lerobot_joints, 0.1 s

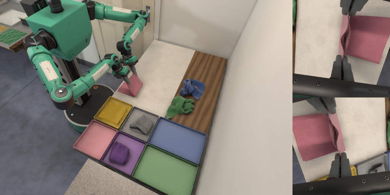R joints 79 32 -91 118 54 -80 -3, 549 -54 128, 41 12 -90, 91 0 41, 2. L joints 77 32 -89 118 52 -81 -3, 546 51 124, 42 -13 -90, -91 -1 -42, 2. Torso joints 619. Base. Camera 1018 -750 1013, -26 56 -79, 90 43 0
{"right_j1.pos": 78.9, "right_j2.pos": 32.4, "right_j3.pos": -90.7, "right_j4.pos": 117.8, "right_j5.pos": 54.4, "right_j6.pos": -79.7, "right_j7.pos": -3.2, "right_grip.pos": 2, "left_j1.pos": 76.8, "left_j2.pos": 31.9, "left_j3.pos": -89.4, "left_j4.pos": 118.2, "left_j5.pos": 52.3, "left_j6.pos": -80.9, "left_j7.pos": -2.7, "left_grip.pos": 2, "t1.pos": 619.1, "forward.pos": 0.0, "left.pos": 0.0, "turn_left.pos": 0.0}

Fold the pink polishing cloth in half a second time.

{"right_j1.pos": 76.9, "right_j2.pos": 32.8, "right_j3.pos": -93.1, "right_j4.pos": 123.1, "right_j5.pos": 45.4, "right_j6.pos": -81.2, "right_j7.pos": 2.0, "right_grip.pos": 0, "left_j1.pos": 75.3, "left_j2.pos": 32.3, "left_j3.pos": -92.2, "left_j4.pos": 123.3, "left_j5.pos": 43.9, "left_j6.pos": -82.5, "left_j7.pos": 2.5, "left_grip.pos": 0, "t1.pos": 617.3, "forward.pos": 0.0, "left.pos": -0.1, "turn_left.pos": 0.0}
